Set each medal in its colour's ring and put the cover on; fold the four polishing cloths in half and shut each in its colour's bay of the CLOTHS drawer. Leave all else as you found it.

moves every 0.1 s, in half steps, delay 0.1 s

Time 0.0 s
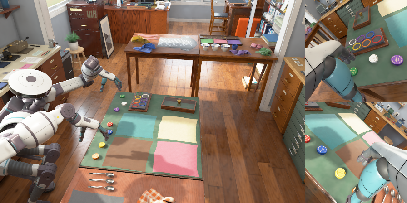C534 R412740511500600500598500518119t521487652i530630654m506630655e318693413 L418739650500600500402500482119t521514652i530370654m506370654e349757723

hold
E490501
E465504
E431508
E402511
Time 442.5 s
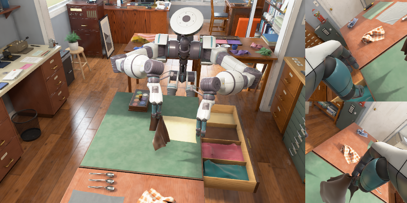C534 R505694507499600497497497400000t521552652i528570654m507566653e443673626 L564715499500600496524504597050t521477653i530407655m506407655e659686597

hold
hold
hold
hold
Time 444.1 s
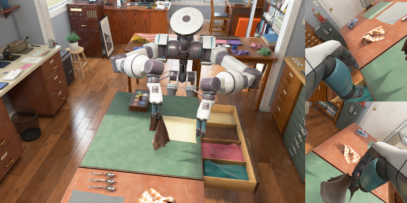C534 R505694507499600497497497400000t521552652i528570654m507566653e443673626 L564715499500600496524504597050t521477653i530407655m506407655e659686597

hold
R492508501 L492502501
R483518500 L482506502
R472528499 L469510502
R466532499 L462510501
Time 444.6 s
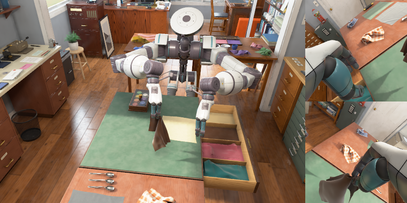C534 R504696507499600497497497400000t521552652i528570654m507566653e442674627 L563715500499600496524504597050t521477653i530407655m506407655e658686597

R462534501e476514517 L458510500e468494488
R465534502e479512514 L460510500t500502500i500499500m500499500
R465534502e478516516 L458508502t500505500i500495500m500495500
R465536502e477518519 L460510501500500500500t500508500i500492500m500492500
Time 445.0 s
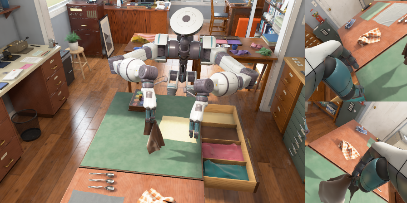C534 R496703507499600497497497400000t521552652i528570654m507566653e438678630 L554717500500600496524504597050t521477653i530407655m506407655e652686595

R463536503 L458510500t500509500i500491500m500491500
R460534506 L458508500502500499500
R459534504502500499500 L456510503
R458530502 L459510504
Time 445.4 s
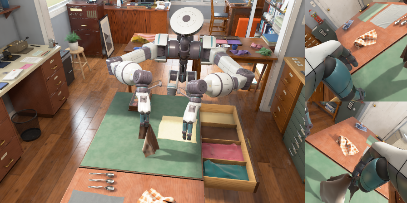C534 R488710508499600497497497400000t521552652i528570654m507566653e433682634 L546719500500600497524503597068t521486653i530397655m506397655e645686593

R458530502 L460510506
R461530503 L462510505500500500500
R461530503502500499500 L460510508
R461530503 L462510507502500499500
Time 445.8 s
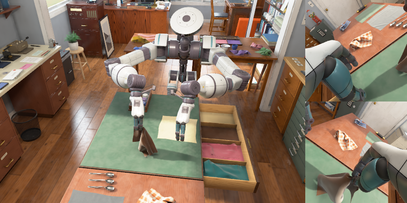C534 R480717509499600498497498400000t521552652i528570654m507566653e430685637 L537721501500600497524502597070t521487653i530397655m506397655e638687591

R462534505 L462510505e468496494
R460534506e483510517 L459510504
R460530506e483506517 L459510504501500502500
R460526508502500499500 L459510504503500501500
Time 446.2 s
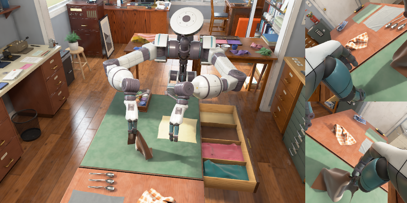C534 R471724510500600499497499400000t521552652i528570654m507566653e426689640 L529723502500600498524501597070t521487653i530397655m506397655e632687590

R460532508 L461512503t500504500i500496500m500496500
R459530504 L459512504t500507500i500493500m500493500
R460532501 L459514504
R464532500 L460514506m500496500
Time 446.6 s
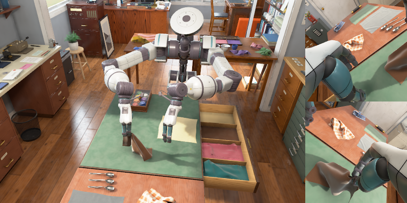C534 R463730511500600500497500400000t521552652i528570654m507566653e423691644 L520726503500600500524500597077t521490653i530393655m506393655e624688590

R465534504 L463512505
R463538505501500502500 L464514506
R463536503e490508514 L462514507
R465536502 L460514506
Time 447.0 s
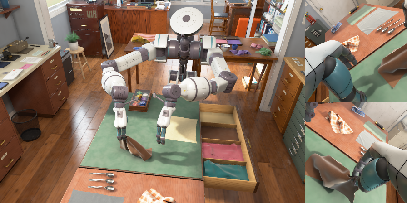C534 R455737511499600500497500400000t521552652i528570654m507566653e421694646 L512729504500600500524500597084t521494653i530390655m506389655e617690589

R463534505 L461514503e464498500
R464536506 L458512502e462498501
R465536504 L458510502e463500503
R467536503 L460510506e463502503
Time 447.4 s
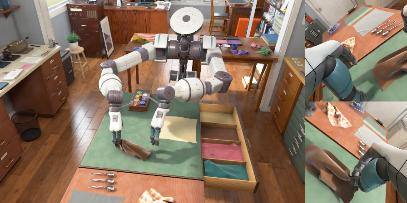C534 R448744512499600500497500400000t521552652i528570654m507566653e419697649 L504732505500600500524500597084t521494653i530390655m506389655e610690590

R465534504 L462508505
R464532506 L462508507
R466528506 L464508506
R470524504 L469506507
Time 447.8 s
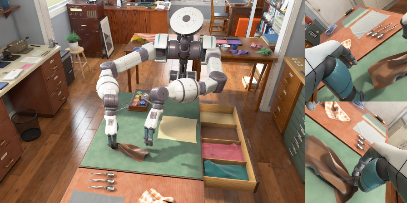C534 R441752513499600500497500400000t521552652i528570654m507566653e418699651 L496733506500600500524500597084t521494653i530390655m506389655e602690590

R476518504 L478506504
R484512502 L484502502
hold
R498502501
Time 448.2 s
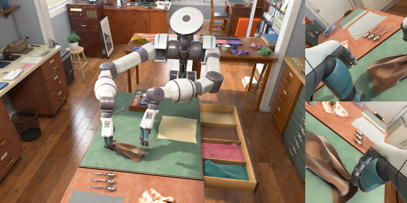C534 R435756514499600500497500400000t521552652i528570654m507566653e417701653 L490734507500600500524500597084t521494653i530390655m506389655e596691591

hold
hold
L500502500
hold
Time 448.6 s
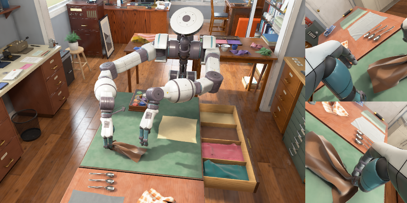C534 R435756514499600500497500400000t521552652i528570654m507566653e417701653 L490734507500600500524500597084t521494653i530390655m506389655e596691591

hold
R502500499
hold
hold
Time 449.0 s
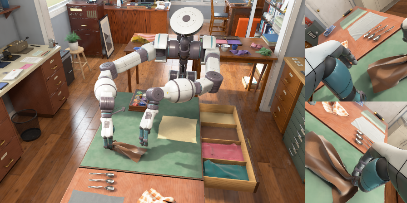C534 R435756514499600500497500400000t521552652i528570654m507566653e417701653 L490735507500600500524500597084t521494653i530390655m506389655e596691591

hold
L495506498500504500500t500495500i500503500m500503500
L487514494500508500500t500491500i500506500m500507500
L479520488502512499500t500488500i500509500m500510500
R500500500 L474520486502514499500t500488500i500511500m500511500
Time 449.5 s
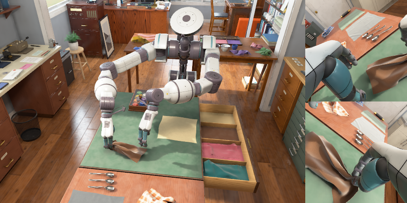C534 R435756514499600500497500400000t521552652i528570654m507566653e417701653 L488736506500600500528500596074t521488653i530394655m506394655e595692591

L471520485502514499500t500489500i500511500m500511500
L475522483500514500500t500491500i500511500m500511500e467500508
L476522485500514500500t500492500i500511500m500511500e469490507
L478520485500514500500t500492500i500511500m500511500e464488506
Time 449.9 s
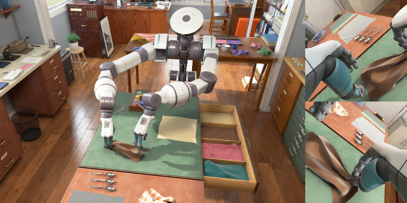C534 R435756514499600500497500400000t521552652i528570654m507566653e417701653 L483741503501600501538498593047t521476653i530408655m506408655e587693593

L473520484501514502500t500492500i500506500m500505500e457496511
L473520484501514502500t500498500i500505500m500505500
L476524485502514499500t500497500
L478528487502514499500i500503499m500502499
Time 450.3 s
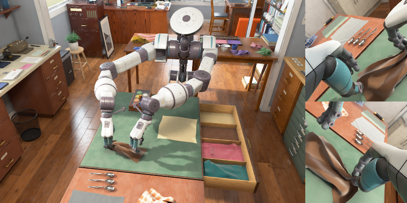C534 R435756514499600500497500400000t521552652i528570654m507566653e417701653 L477745500501600503547497588032t521469653i530417655m506416655e578691596

L483532487t501490498i499508498m500504499
L488532489t500499500i499500500m501500500
L492528494t500496499i500502500m500501500
L495518498t500503501i500496501m500498500
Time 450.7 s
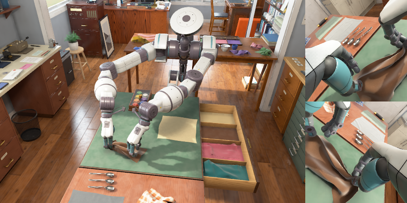C534 R435756514499600500497500400000t521552652i528570654m507566653e417701653 L474752498501600504552496586023t522464652i529421654m506419654e566693601

L497508499
Lt500503501
hold
hold
hold
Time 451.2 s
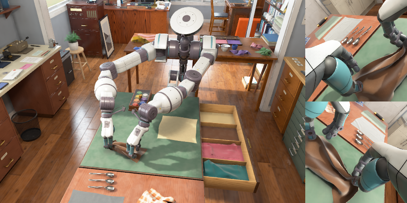C534 R435756514499600500497500400000t521552652i528570654m507566653e417701653 L474753497501600503551496586028t521466653i529418655m506417654e564694602

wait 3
L500510500
L498522501
L498528501
L498524501
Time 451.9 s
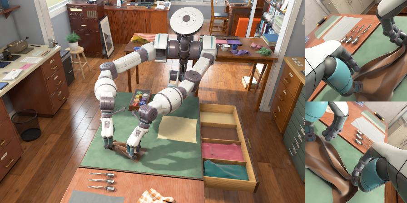C534 R435756514499600500497500400000t521552652i528570654m507566653e417701653 L474756497501600503551496586028t521466653i529418655m506417654e564695602

L499518498
L499514498
L500512500
L500510500
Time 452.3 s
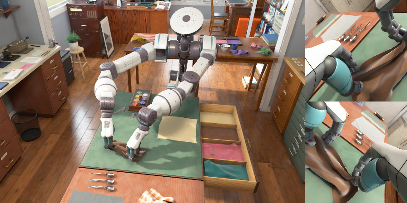C534 R435756514499600500497500400000t521552652i528570654m507566653e417701653 L473760497501600503551496586028t521466653i529418655m506417654e562697603

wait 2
Li501499500
hold
Lt500497500i500501501m500501501
Lt500498499i500499500m500499500
L501506502t501488497i500506498m500503499
Lt502479494i500513496m500507498
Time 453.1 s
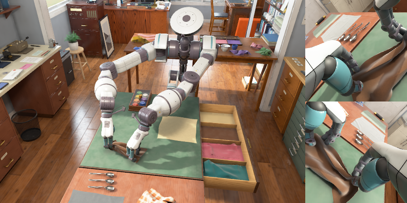C534 R435756514499600500497500400000t521552652i528570654m507566653e417701653 L473760497501600503551497586026t522465653i530419655m506418654e562697603

Lt502476493i500516496m500508498
Li500512496m500506498
Lt501484494i500511496m500507498
Lt501488496i499510497m500505499
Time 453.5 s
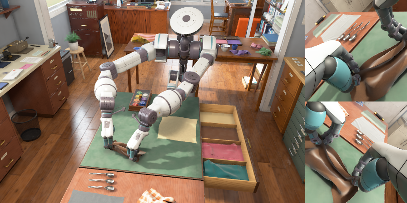C534 R435756514499600500497500400000t521552652i528570654m507566653e417701653 L474761497501600503551497586000t523447649i530429652m506424652e562698603

Lt502485494i499513496m500506499
Lt502486495
L500500500m500504499
L499500498t501489496i500512497
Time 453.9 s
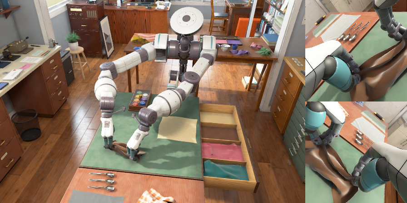C534 R435756514499600500497500400000t521552652i528570654m507566653e417701653 L474761497501600503551497586000t523446649i530429653m506429652e562698603

Lt501487495i500513496m500504499
Lt501488496
Lt501489496i499511496m500502500
Lt502486494i499513495m501503499
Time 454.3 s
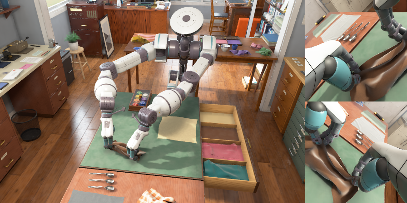C534 R435756514499600500497500400000t521552652i528570654m507566653e417701653 L473761497501600503551497586000t522446650i530429653m506431652e561697604

hold
Lt503477489i500520492m501506498
Lt504474488i499521491m500507497
Lt504474487i499522491
Lt504474487m500507497
L502502499t504474487i500523490m501508497
hold
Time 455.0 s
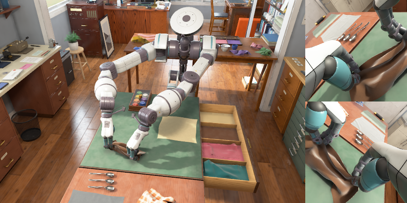C534 R435756514499600500497500400000t521552652i528570654m507566653e417701653 L473761497501600503551497586000t522445650i530430654m506432652e561697604

Lt504473487
hold
L500500500
L501494497
L501490497i504524490
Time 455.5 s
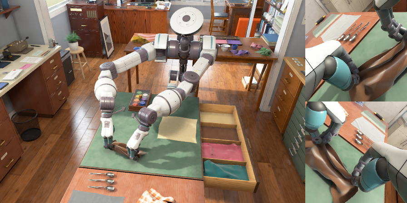C534 R435756514499600500497500400000t521552652i528570654m507566653e417701653 L473760497501600503551497586000t520445650i525429654m506432652e562697603

L499486498
L500484500m500509496
L500480500t503473486i492519491
L502484499i490517492
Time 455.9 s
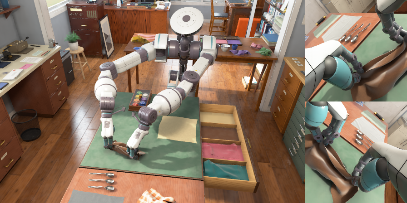C534 R435756514499600500497500400000t521552652i528570654m507566653e417701653 L474758497501600503551496586000t523444650i539434653m506433652e562696603

Li491519491
Li495521490m501508496
hold
Li497522490
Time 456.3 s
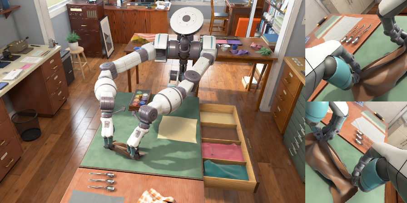C534 R435756514499600500497500400000t521552652i528570654m507566653e417701653 L474756497501600503551497586000t520443650i532432654m505433652e563695603

hold
hold
R500490500 L501488502498498501500t508472487
R501478497 L500476506498494501500
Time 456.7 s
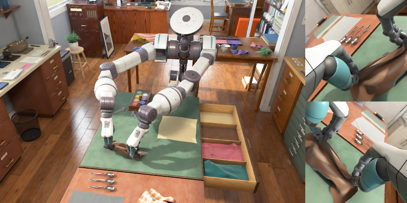C534 R435756514499600500497500400000t521552652i528570654m507566653e417701653 L474756497502600503551496586000t517445650i526431654m505431653e562695603

R502470495 L503468509498490501500m501511495
R504468494 L504466511496490501500i503524489e541484479
R502466495 L503466509496490501500m501512495e536480483
R502466495 L503464508498488501500
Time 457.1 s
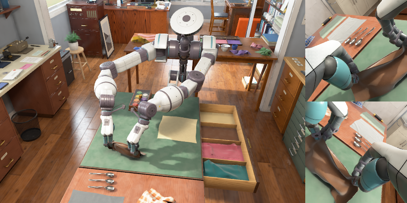C534 R436751513499600500497500400000t521552652i528570654m507566653e417699652 L474750498501600501546499589000t517444650i526431654m505430653e570694599

R501466496e501480496 L503464508498488501500t509471486
R501464497 L501464508498490501500
R502462499 L503464508500492500500
R502462499 L504462505500494500500
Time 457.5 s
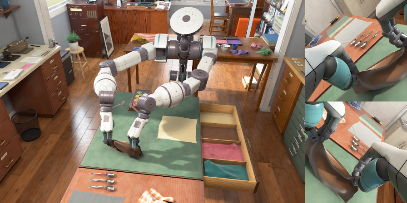C534 R436743512499600500497500400000t521552652i528570654m507566653e418696651 L474743500500600499539501592000t517445650i525431654m504431654e575690597

R501462497497500499500 L502466506500494500500
R501464496 L503466508500494500500
R501468496 L503464508498494501500
R501464496498500501500 L505464507498494501500
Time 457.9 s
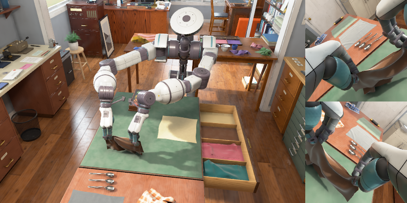C534 R436735512500600499497499400000t521552652i528570654m507566653e418693651 L475735501500600499534501594000t517445650i525431654m504431654e577686596

R501462497 L505464507500494500500
R499462496e501480497 L503462508500494500500
R501464496e503480497 L501462510499494498500
R502464495498500501500e502482495 L501462510499494498500
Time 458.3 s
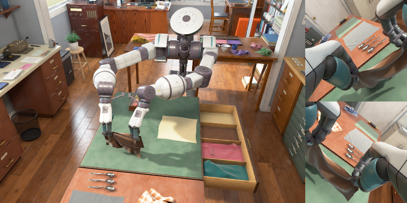C534 R436728511499600498497498400000t521552652i528570654m507566653e418690650 L476727503499600498530502595000t517445650i525431654m504431654e579683595

R505462496 L501464510500494500500e509474501
R504464499 L505466509498494501500
R502468499 L506472506498494501500
R502480499 L504482505500496500500
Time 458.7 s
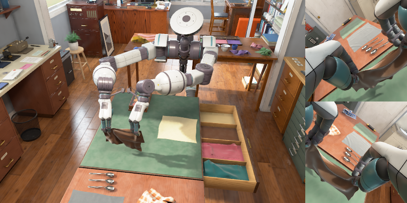C534 R437720510499600497497497400000t521552652i528570654m507566653e419687649 L476720505499600496526504597000t517445650i525431654m504431654e581678595

R501492497 L503492501
R499498498
hold
hold
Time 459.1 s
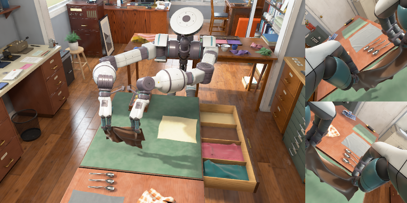C534 R437717510499600497497497400000t521552652i528570654m507566653e419686648 L477717505499600496524504597000t517445650i525431654m504431654e581676595

R500500500
hold
hold
hold
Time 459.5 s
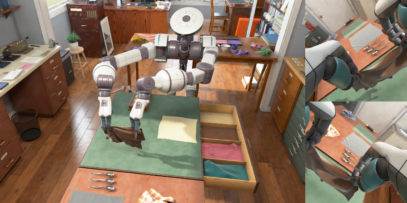C534 R437717510499600497497497400000t521552652i528570654m507566653e419686648 L477717505499600496524504597000t517445650i525431654m504431654e581676595

hold
hold
hold
hold
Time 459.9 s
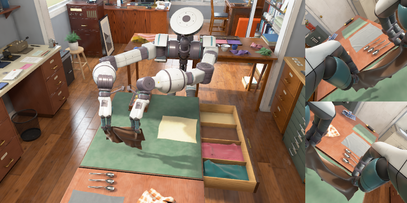C534 R437717510499600497497497400000t521552652i528570654m507566653e419686648 L477717505499600496524504597000t517445650i525431654m504431654e581676595

hold
hold
hold
hold
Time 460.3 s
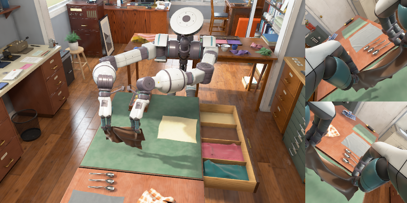C534 R437717510499600497497497400000t521552652i528570654m507566653e419686648 L477717505499600496524504597000t517445650i525431654m504431654e581676595

hold
R510500505 L510500505
R520502510 L522500509
R537502514 L540500511
R550502516 L550500514
